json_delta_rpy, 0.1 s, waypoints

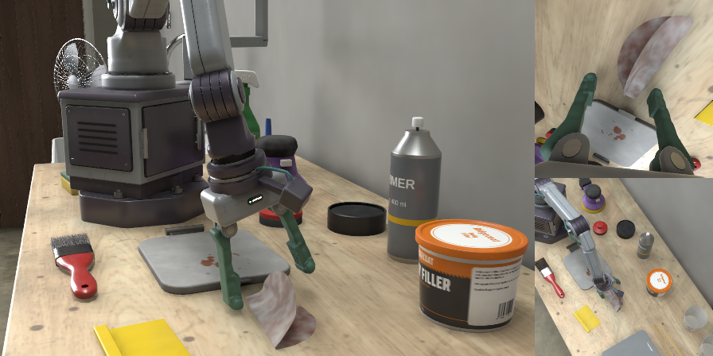R 380 -265 33, 16 22 -96, -56 -78 -27, 80. Camera 678 -862 299, -44 87 -22, 89 45 0

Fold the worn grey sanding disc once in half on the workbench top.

{"arm": {"position": {"x": -2.3, "y": -3.4, "z": 0.2}, "rotation": {"roll": -3.8, "pitch": 3.0, "yaw": -0.1}}}
